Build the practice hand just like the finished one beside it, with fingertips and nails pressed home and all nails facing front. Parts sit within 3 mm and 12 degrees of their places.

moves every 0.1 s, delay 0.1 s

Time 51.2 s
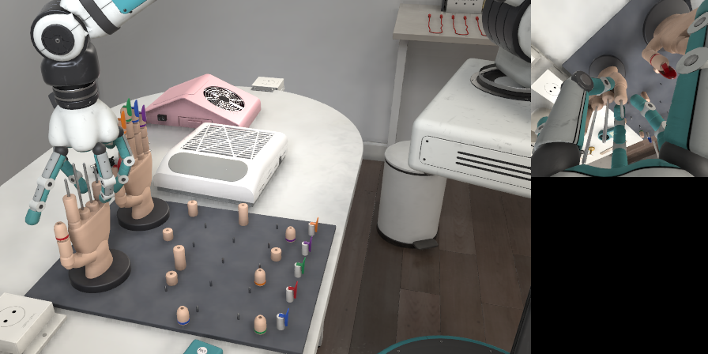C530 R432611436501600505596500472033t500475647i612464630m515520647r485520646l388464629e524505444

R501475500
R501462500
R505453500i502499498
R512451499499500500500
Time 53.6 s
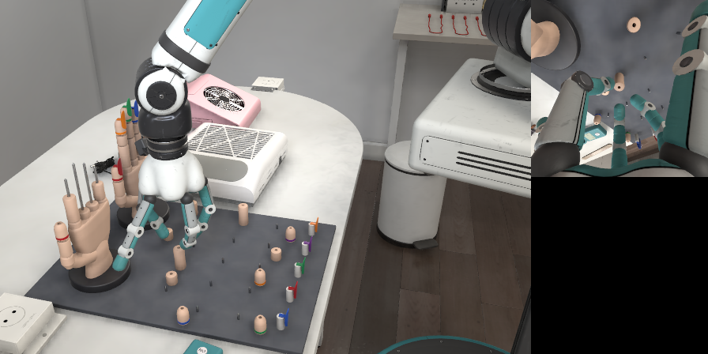C530 R463630430500600500595500468033t500475647i610464632m515520647r485520646l387464629e533494442

R499515501
R500516500t500502500i503499497m499498500r501499500
R501514500t500505500m497496500r503496500
R501508500t500505500m496496500
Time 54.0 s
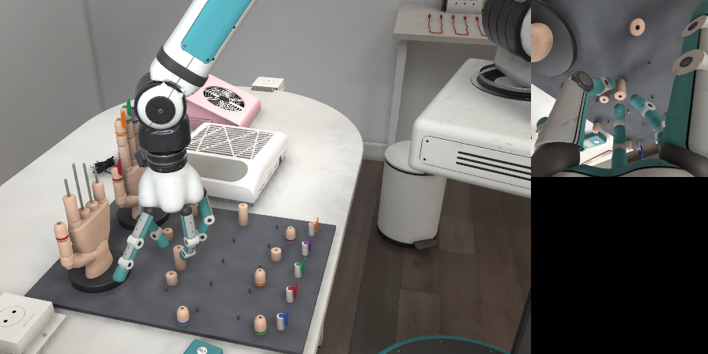C530 R463637430501600500595499468033t500476647i610464632m515520647r486520646l387464629e529498442

R501504501t500505500m496495500r503496500
Rt500505500m496495500r503496500
Rt500505500m497495500r503496500
R501498500t500505500m496495499r503496500
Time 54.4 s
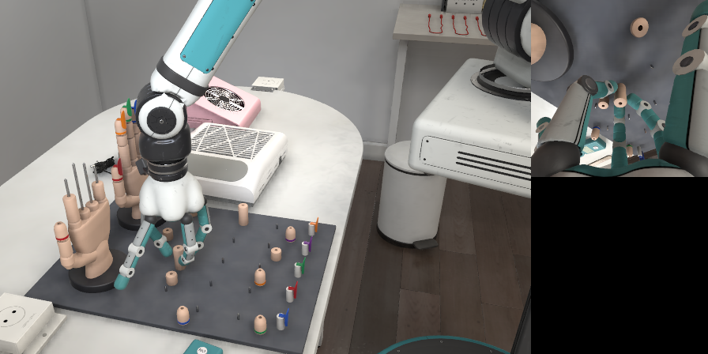C530 R462640431500600500595500468020t500482647i610464632m510515647r489515647l387464629e528499441

Rm498496499r503495500
Rt500511493i501500499m493491493r506491494l502500501
R501495500t500522484i499501501m488483486r512483486l504501504
R501488500t500530476i496501504m483477480r516478479l506502505
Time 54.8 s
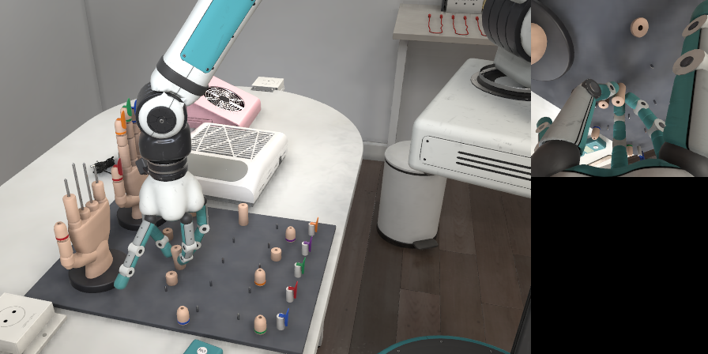C530 R462639430500600500595500468014t500485647i610464632m509512647r491513648l388464630e528499441

R501478500t500528478i495502504m485479482r515478481l506502505
R502470501t500527479i495502504l506502505
R500461501500501500500i495502504l506502505
R498453500t500526480i494502504l506502504
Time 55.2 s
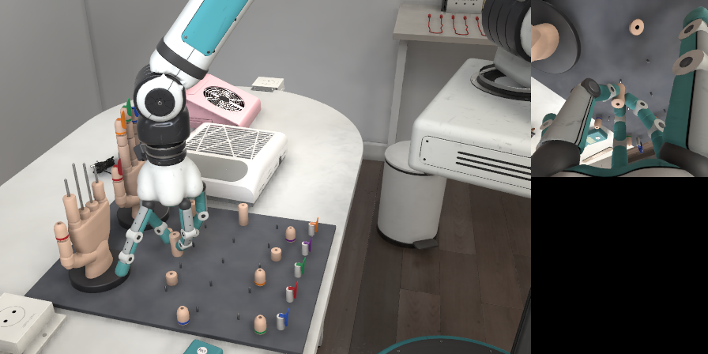C530 R462631430500600500595500468011t500487645i604466637m507511646r492513646l394466635e532494442

R494448499500501500500i496501503l506502504
R490448499500501500500l506502504
R486450500i498500501l506502504
R481452500500501499500i500499500
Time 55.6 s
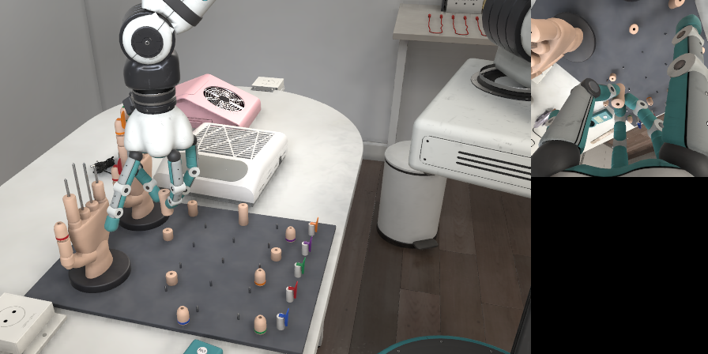C530 R459610430500600500594500466011t500487645i600468640m507511646r492513646l402468640e540485443

R476454500
R471458501500502500500i500501500r514477481
R466465501i500501500
R463473500500501500500
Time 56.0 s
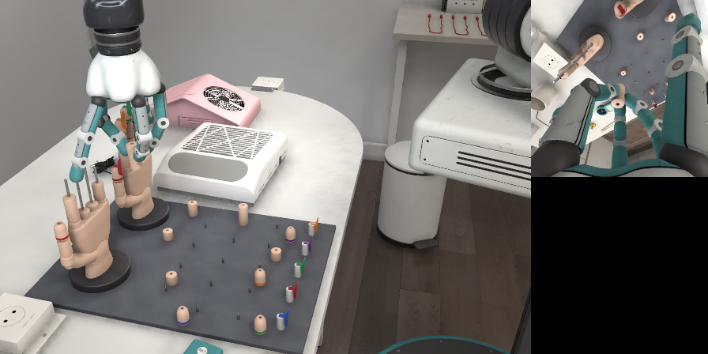C530 R449590430500600500593500464011t500487645i599467640m507511646r492513646l406470643e541485444

R464485500i499500501m486479483r513476481
R470497500
R480505501
R492508501i501500499m487479483
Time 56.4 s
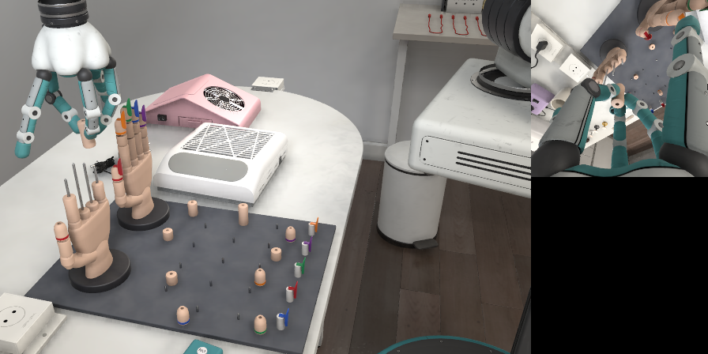C530 R433583431501600500593499463011t500487645i598468641m507511646r492512646l406470643e531495444

R499506500
hold
R501500500i498500501
Ri496501502
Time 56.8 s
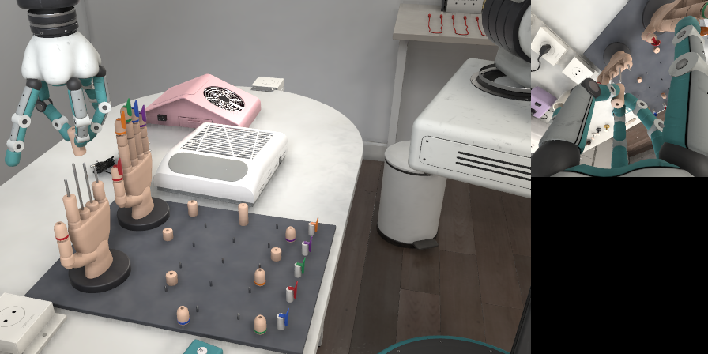C530 R430586431500600500593499463011t500487645i599468641m507511646r491512646l406470643e529498444

hold
R502501501i497501502
R503504502i496501502
R503506502
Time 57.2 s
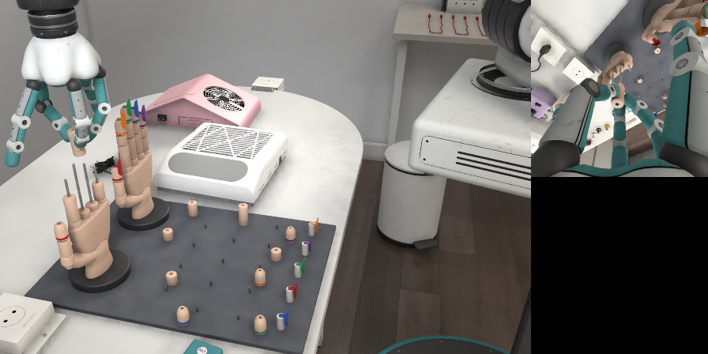C530 R430586431500600500593500463011t500487645i595469643m507511646r491512646l406470643e529498444

R503507501
R502507500
R501506500i498501500r513476480
R502504501
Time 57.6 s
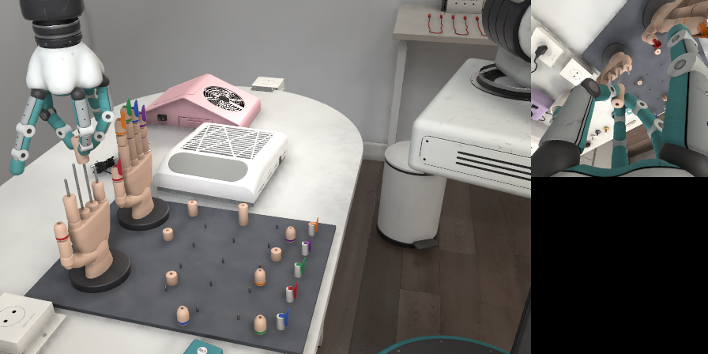C530 R431590431500600500593500463011t500487645i591470644m507511646r491512646l406470643e528499444

R502501501
hold
hold
R502506501499501503500
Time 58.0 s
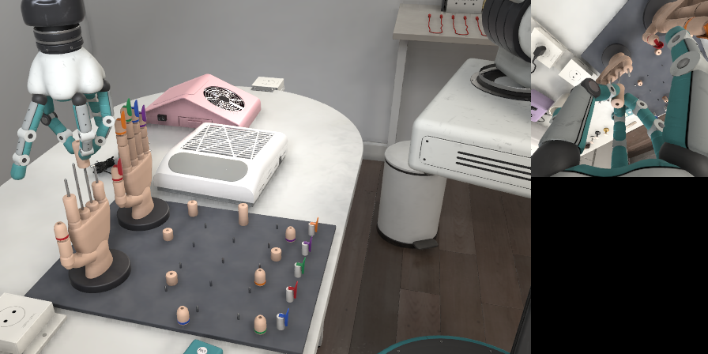C530 R431591431500600500593500463011t500487645i589471645m507511646r491512646l406470643e528499444

R503514501498501505500
R503519501498500504500i500500501m488479484r513475480
R502522501
R502523500499500501500
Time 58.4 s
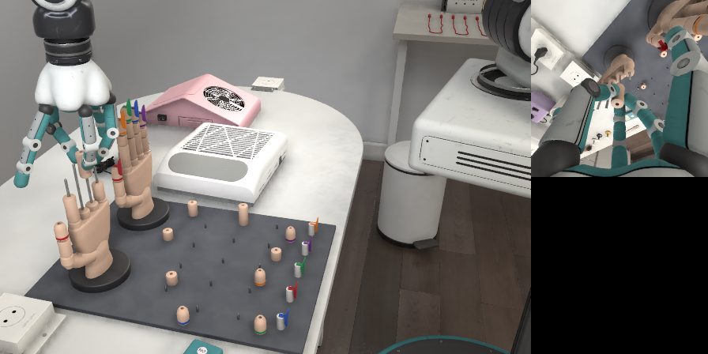C530 R431597431496600498593503463011t500487645i590471645m507510646r491512646l406470643e529498444

R501521500t500521486m491484489r511481486
R502515500t500507496m497494497r504493496
R502510500t500499500i500500499m500501500r499500500
R502505500
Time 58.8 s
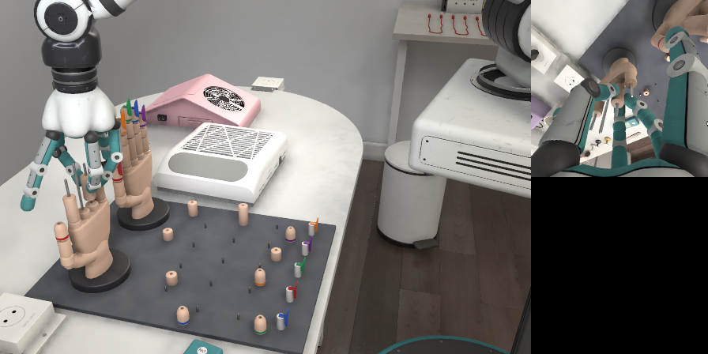C530 R431606431495600497593504463012t500486646i589471645m507511646r491512646l406470643e527501444

Rt500500499m500501499r500501499
Rt500500499m501500499r500501499
Rt500498500i501500500m502502500r499502500
Rt500493500i507498497m506507500r496506500l494498496
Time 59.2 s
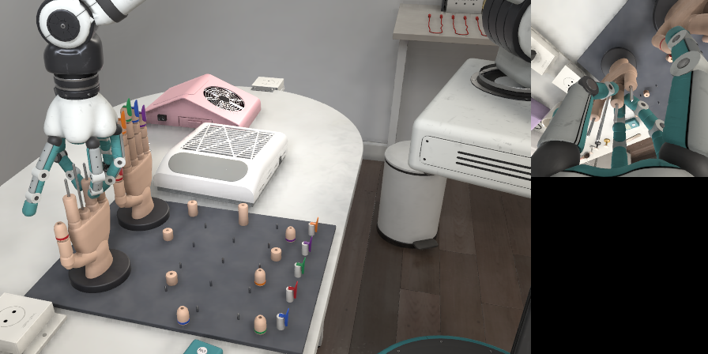C530 R431608431495600497593504463016t500484645i589471644m508512645r490514646l406470643e527501444

Rt500491501i512496494m506508501r495506501l490497493
Rt500494501i516495490m505506501r497504501l486495490
Ri514495490l489496491
Ri511496491l491497493
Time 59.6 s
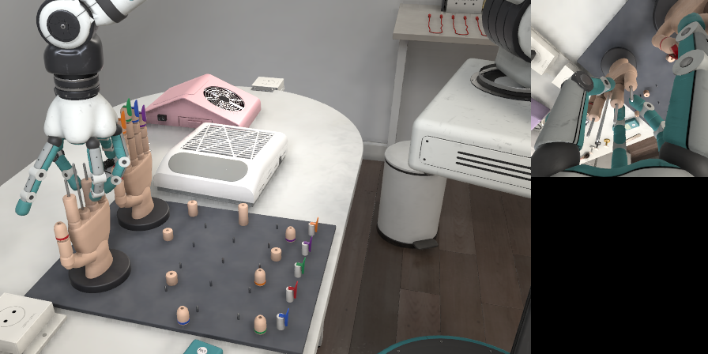C530 R431608431495600497593504463032t500476646i603467637m513519646r486520646l394466636e527501444

hold
Ri504499496
Rl496499496
R501495501
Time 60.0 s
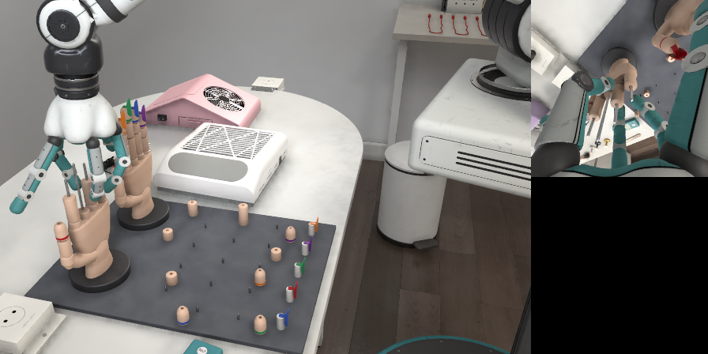C530 R431608431495600497593504463033t500476647i611464630m514520646r486520647l390464632e527501444

R501487500
R501476500
R502463500l498499498
R505457500
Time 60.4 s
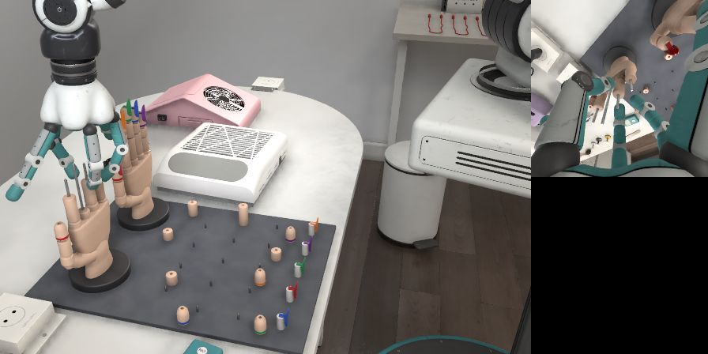C530 R431601431495600497593504463033t500476647i612464629m514520646r486520647l390464632e528499444

R508459499501499499500
R514470497501499498500l496499496
R522486492501499497500
R530504489501499497500
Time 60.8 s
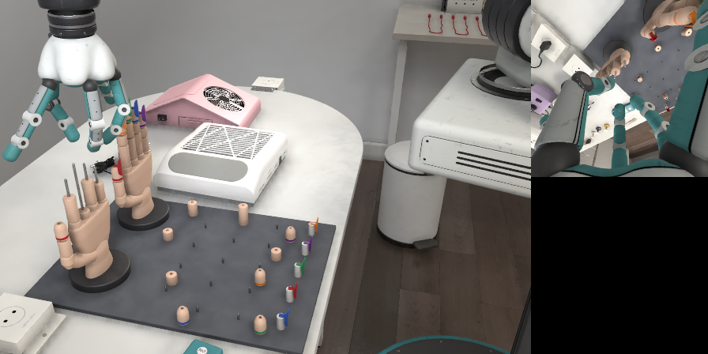C530 R436586430496600498593503463033t500476647i612464629m514520646r486520647l390464632e534492444

R534520487502499497500l497499497
R535531488
R533537490501499499500
R530541492500498499500
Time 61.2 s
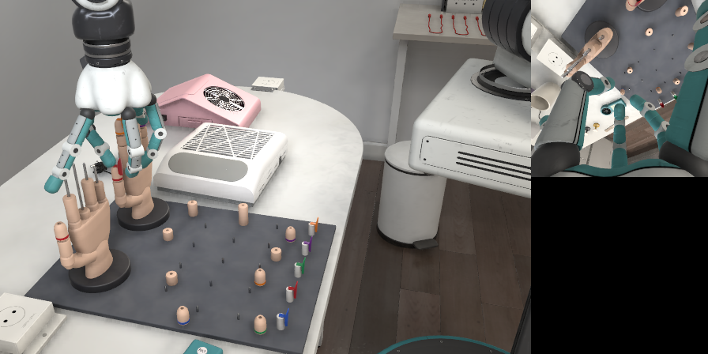C530 R450596424500600500594500465033t500476647i612464629m514520646r486520647l390464632e539487442

R525544493l496499496
R520546494500499500500
R515547496
R511543498
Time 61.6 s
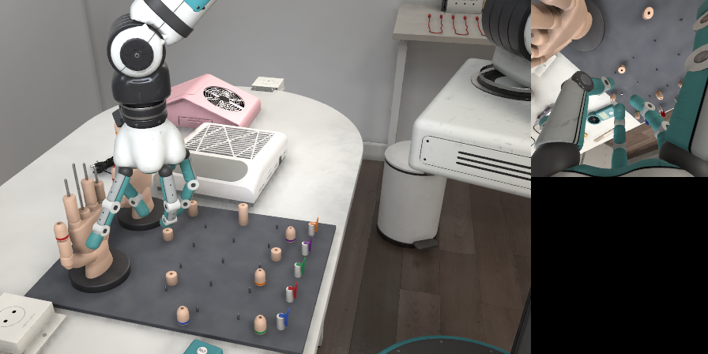C530 R459616421501600500594500467033t500476647i612464629m514520646r486520647l389464631e538489439

R507535499499499500500
R503526500
R501518500500500501500
R501510500
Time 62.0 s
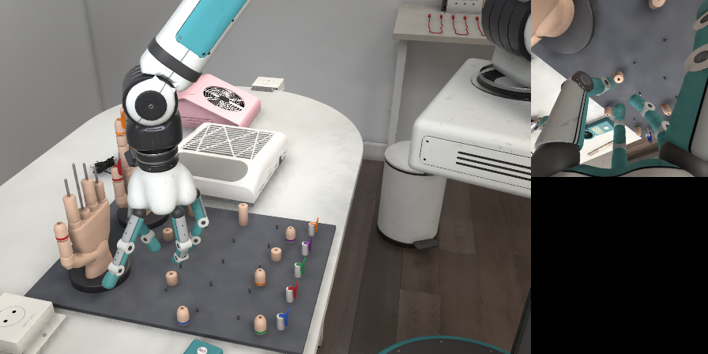C530 R461631420501600500595499468033t500476647i612464629m514520646r486520647l389464631e532496437

hold
hold
hold
hold
R500505501
